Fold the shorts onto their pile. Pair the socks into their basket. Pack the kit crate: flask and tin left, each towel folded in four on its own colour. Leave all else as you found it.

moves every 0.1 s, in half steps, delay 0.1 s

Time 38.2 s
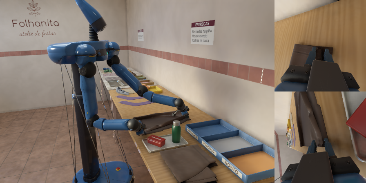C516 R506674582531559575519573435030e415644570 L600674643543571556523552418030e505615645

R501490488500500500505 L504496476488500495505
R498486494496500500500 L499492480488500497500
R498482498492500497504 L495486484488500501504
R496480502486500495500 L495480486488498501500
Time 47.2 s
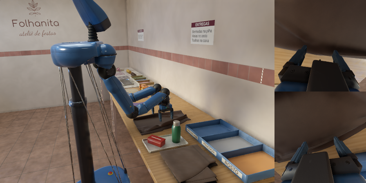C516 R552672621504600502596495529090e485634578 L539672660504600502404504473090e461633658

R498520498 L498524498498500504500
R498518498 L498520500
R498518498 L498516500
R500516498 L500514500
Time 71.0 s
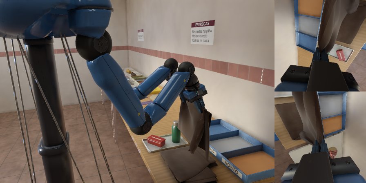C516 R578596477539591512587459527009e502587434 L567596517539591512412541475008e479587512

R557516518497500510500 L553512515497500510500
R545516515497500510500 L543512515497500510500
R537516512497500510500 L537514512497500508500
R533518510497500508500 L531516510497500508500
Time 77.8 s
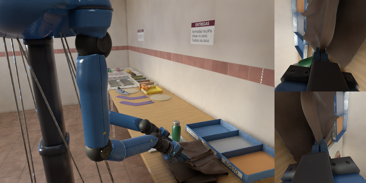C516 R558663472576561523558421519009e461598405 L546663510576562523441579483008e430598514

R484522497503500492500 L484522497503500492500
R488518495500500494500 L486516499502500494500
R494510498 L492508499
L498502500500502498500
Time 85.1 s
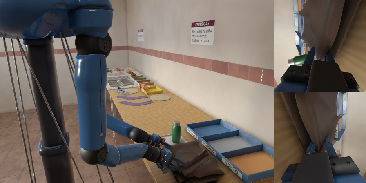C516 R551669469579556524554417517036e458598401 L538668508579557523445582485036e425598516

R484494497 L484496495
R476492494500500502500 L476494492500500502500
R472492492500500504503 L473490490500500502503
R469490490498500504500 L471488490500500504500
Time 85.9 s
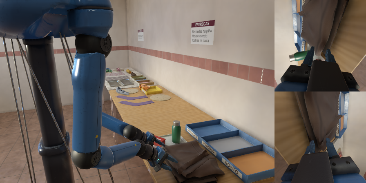C516 R540665467577560524557420518042e454596394 L528664505577560522442580484040e417596520

R492478496495500512500 L492482497497500510505
R494472498495500514500 L494476498497500514500
R494468498495500518505 L494472500495498520500
R494466500495500522500 L496468500495500522500
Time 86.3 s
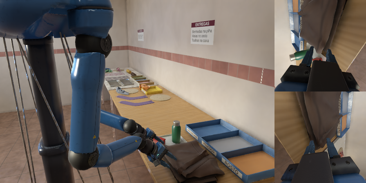C516 R538659466571568521564426520047e452595392 L526659505571568521435574482045e415596521

R494466500495500522500 L498464500495500522505
R496466500493500522500 L498464500493500522500
R498466500493500522505 L498462502493500522500
R504462500495500520500 L502460504495500520500
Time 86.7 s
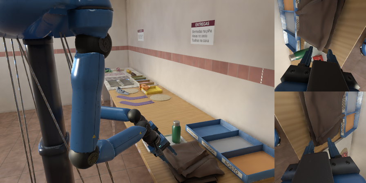C516 R537651466556581518577441524052e452596395 L525650505557581517422559478050e417596518

R510458501495500520500 L508460504495500520504
R516456503493500520500 L514458507495500520500
R522456505493500520504 L522454507495500522500
R526454508495502522500 L526452506495500522500
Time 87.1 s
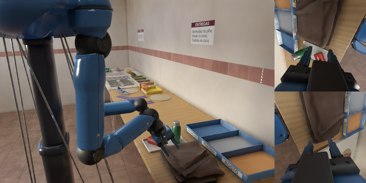C516 R539643466545588514584452526056e456597400 L527642506546588513415547476054e423597516

R530452508495502522500 L528452506495500520504
R528456508495500518500 L530456506495498518500
R526462508495500516504 L528460506495498518500
R522468507495500514500 L524468504497500514500
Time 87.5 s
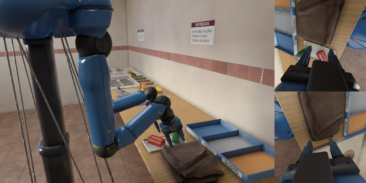C516 R545633468532594511590466527060e467598411 L534632507532594509409534474058e438598513

R518472507495500512500 L520474501497500510500
R510482503 L510484501498500506500
R504494500 L502494500500500502505
hold
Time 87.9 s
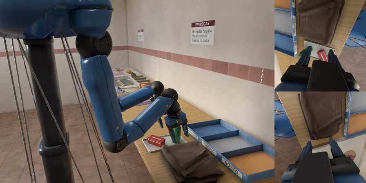C516 R549628469525596508592473528060e475597418 L537627508526596507407527474058e448597512

hold
hold
L500500500500500500505
L500500502500500500497
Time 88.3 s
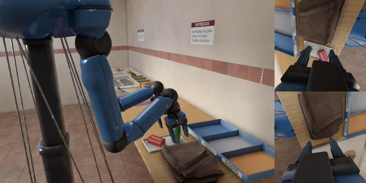C516 R548628468526596508592473528060e475597418 L537627507526596508407527474063e448597511

hold
L500500500
L500500498500500500507
hold
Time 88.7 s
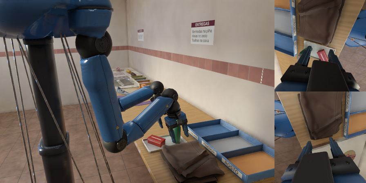C516 R548628469526596508592473528060e475597418 L537627508526596508407527474060e448597512

hold
hold
B501502500
B501506501
B502510502
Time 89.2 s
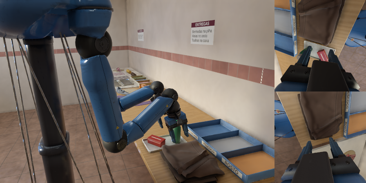C516 R549628469526596508592473528060e475597419 L537627508526596508407527474060e448597513

B504515503
B505519503
B505523504
L500500504 B506527505
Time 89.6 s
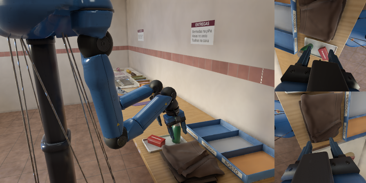C516 R548628477526596509592473529060e475597425 L536627516526596508408527473060e448597518

B508531506
B509535506
B509538507
B510542508
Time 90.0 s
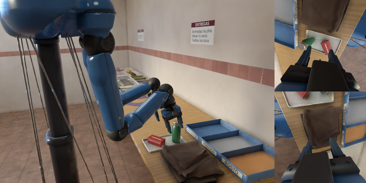C516 R547628494525596509591473531060e475597439 L534627533526596509408527471060e446597532

B511545508
B512549509
B512552509
B513555510
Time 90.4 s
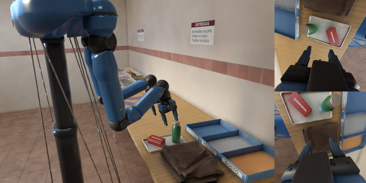C516 R544628519525596510590473533060e474597461 L531627557525596509409527469060e443597553

B514557510
B515560511
B515562511
B515564512
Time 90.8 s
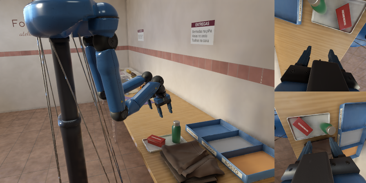C516 R541628549525596511589473536060e472597488 L526627587525596510410527466060e438597580

B515566512
B516568512
B516569513
B516570513
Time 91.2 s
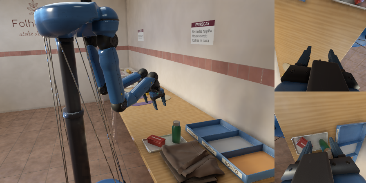C516 R535628584524596511588473539060e469597520 L519627621525596511411527463060e431597610

B517571513
B517571513
B517572513
B517572513
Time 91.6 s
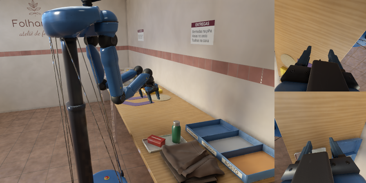C516 R528628620524596512586473543060e464597554 L510627657524596512413527459060e423597642

B517572513
B517571513
B517571513
B516570513
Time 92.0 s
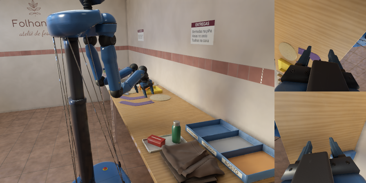C516 R519628657523596513584473546060e458597588 L499627693524596513415527455060e413597674

B516568512
B516566512
B516565512
B515564511
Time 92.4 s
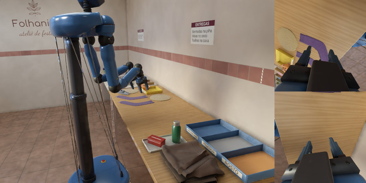C516 R509628691523596514583473550060e451597620 L488627726523596514416527452060e403597705

B515561511
B514559511
B513556510
B512553509
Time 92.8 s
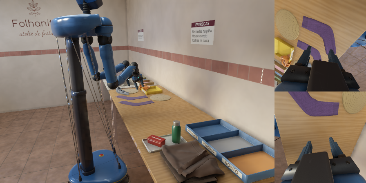C516 R499628722522596515581473552060e444597649 L477627756523596514418527449060e392597732

B512550509
B512548509
B511544508
B510540507
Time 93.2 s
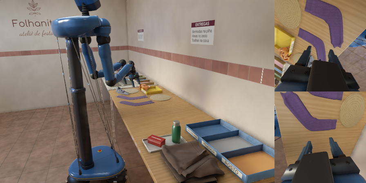C516 R490628746522596515579473555060e436597672 L467627779522596515419527447060e383597754

B509537507
B508533506
B507529505
B506525505
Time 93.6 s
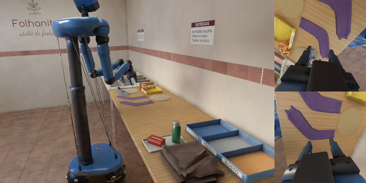C516 R484628763522596516578473556060e431597690 L460627797522596515421527446060e376597770

B505521504
B504517503
B503513502
B502509502
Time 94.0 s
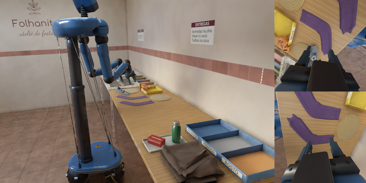C516 R480628773522596516578473557060e428597699 L456627806522596516421527445060e371597779

hold
hold
hold
hold
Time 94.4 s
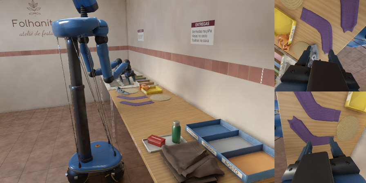C516 R479628774521596516578473557060e427597702 L455627807522596516421527444060e370597781

hold
hold
R500500502500500500503 L498500502500500500503
R504500500 L498500496500494500500
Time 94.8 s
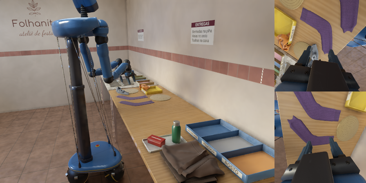C516 R479628774521596516578473557060e427597702 L455627807522596516421527444060e370597781

R508500499500502502500 L501502490498488500500
R512502497500502502495 L501502488498486500500
R516502495498502502494 L501502488498484500494
R518502495498502502500 L499504486496480500500
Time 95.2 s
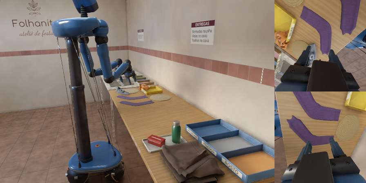C516 R481628774521597516578474556063e427597702 L455627805520596517427526437063e370597781

R518502497498504502500 L499506484496478500500
R520502497498504502500 L497506482496476500500
R524502496500502504500 L497504480496474500500
R524504494500502504500 L497504478494472500500
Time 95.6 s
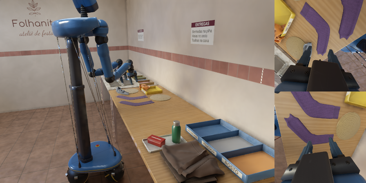C516 R486629773519597514580477555057e430597704 L455629801518597517439524425057e371597781

R525506492498504502500 L499504480494470500500
R526506494498504504500 L497504480494470500500
R528506494498504504497 L495504478494470500497
R528504494498504504507 L496504476494468502500
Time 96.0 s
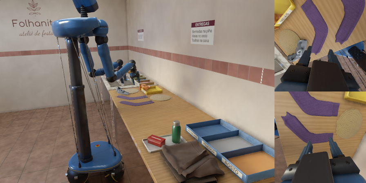C516 R492630772516598512582480553057e433596707 L454630796514598517458521412057e371597780

R530504494498506504500 L498506474494466502496
R530506494498506504500 L498508474494464500500
R530508494498504504500 L498508474494464500500
R530506494498504504500 L498506476494464500500
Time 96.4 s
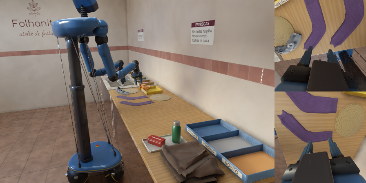C516 R498632770513599510585483550054e437595709 L454631791509598516483517403053e373597779

R530508494498504504497 L498506476494464500500
R530506494498504504507 L498506476494464500503
R528506494498504504500 L498506476494464500500
R530504494498506504500 L498504474494464500500
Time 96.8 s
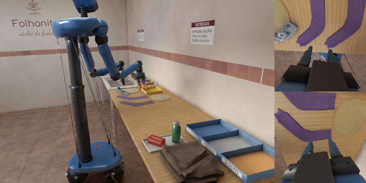C516 R505633769510599508587487548051e442593712 L454633785506599513511513401053e374597778

R532504494498506504500 L496504472494466500497
R532504494498504504500 L496504474494466500500
R530506494498504504500 L496506476494466502493
R532504494498504502503 L498506476494466502500
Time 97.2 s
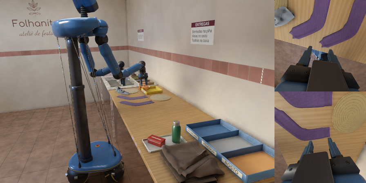C516 R512635768507600506589491545051e448591714 L453634779502599510537509408054e375596778

R530506496498504502497 L500506476494468500500
R528506496498504504500 L498506476494470500500
R524504494498504504493 L497504478494470500500
R524504496498504502500 L497504480496472500500
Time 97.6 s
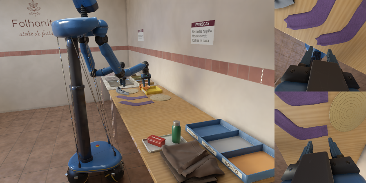C516 R519636767505600504591494542054e453588717 L453635774500600506559505419049e375596777

R524504498498504502496 L497506482496474500503
R522502495 L497504484496476500500
R520502495500502502500 L497504484496478500497
R516502497500502504500 L497504484496480500500
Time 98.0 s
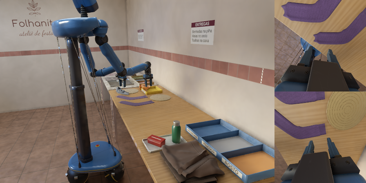C516 R524637766503600502592496540047e458585718 L453636770499600503574503432052e375596777

R514502497498502504500 L497502486496482500493
R514502497498502502503 L499502488496484500500
R510502497 L499502490498486500500
R506500498 L498500494
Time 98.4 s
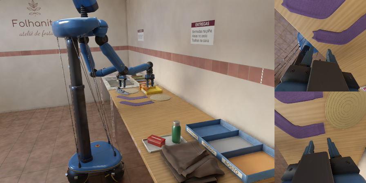C516 R527638765501600501592499539047e462583720 L453637767499600500582501443045e375596776

hold
R500498500500502500503
R498498500500502500495
R498500500500500500500
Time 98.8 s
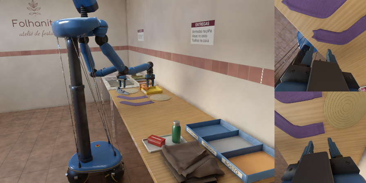C516 R528638765501600501593499538050e462583720 L453637766499600500583501444045e375596776

hold
R500500500500500500505
hold
hold
R500502500 L500504500
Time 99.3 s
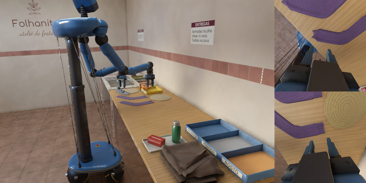C516 R528638765501600501593499538045e462583720 L453637766499600500583501444045e375596776

R500512500e500514500 L500514500e500514500
R500528500e500530500 L500528500e500530500
R500542500e500540500 L500540500e500540500
R500550500e500542500 L500548500e498542500
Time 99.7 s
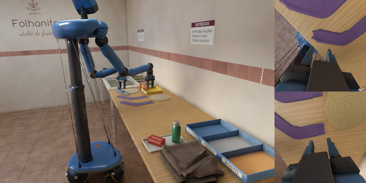C516 R528642765501600501593499538045e462586720 L453642766499600500583501444045e375600776

R500548500e500542500 L500548500e498542500
R500544500e500542500 L500544500e498542500
R500540500e500542500 L500540500e500542500
R498540500e500542500 L498540500e500542500
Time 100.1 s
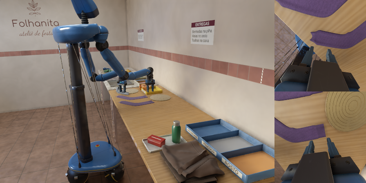C516 R528653765501600501593499538045e462595720 L453652766499600500583501444045e374609776

R498538500e500542500 L500538500e500540500
R500540500e500540500 L500540500e500540500
R500538500e500540500 L500540500e500540500
R500536500e500540500 L500538500e500540500
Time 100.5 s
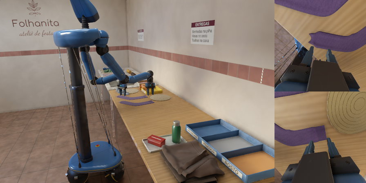C516 R528662765501600501593499538045e462604720 L453661766499600500583501444045e375618776

R500530500e500540500 L500530498e502540500
R500516500e500530500 L500516498e502530500
L498504500
hold
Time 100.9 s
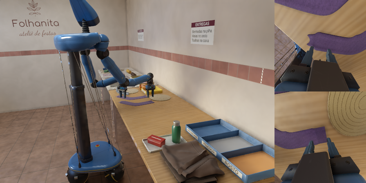C516 R528668765501600501593499538045e462612720 L453667766499600500583501444045e375626776

hold
hold
hold
R498516498 L500514498
